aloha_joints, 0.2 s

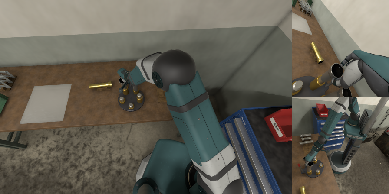R joints -56 47 101 -16 -4, 409 544 1032, 15 15 -98, 50 84 20, 24, tips 15 21 124, 15 75 125, 7 45 63. Torso joints 803. Base. Camera 0 201 1737, 44 20 -88, 42 -91 0
[-0.981, 0.812, 1.764, -0.283, -0.067, 0.25, 0.015, 0.021, 0.124, 0.015, 0.075, 0.125, 0.007, 0.045, 0.063, 0.803, 0.000, 0.000, 0.000]

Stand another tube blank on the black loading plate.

[-0.975, 0.850, 1.643, -0.101, -0.079, 0.09, 0.016, 0.032, 0.122, 0.016, 0.064, 0.123, 0.007, 0.044, 0.063, 0.803, 0.000, 0.000, 0.000]
